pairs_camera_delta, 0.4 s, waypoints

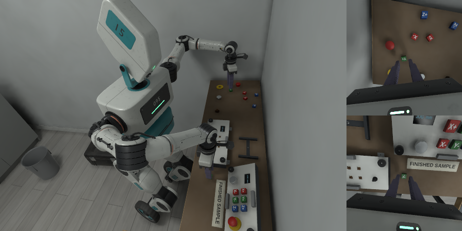R 163 253 921, 16 73 66, -31 67 -67, 32. L 374 -201 1360, 15 73 66, 4 66 -75, 32. Base. Camera 868, -16 -73 -67

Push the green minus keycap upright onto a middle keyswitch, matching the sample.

R: position x=+0 y=+1 z=+1 rotation rx=+0.0 ry=+0.2 rz=+0.2 | L: position x=+3 y=+3 z=+5 rotation rx=+0.0 ry=-1.5 rz=-1.8 | base forward=+0 left=+0 turn_left=+0.0
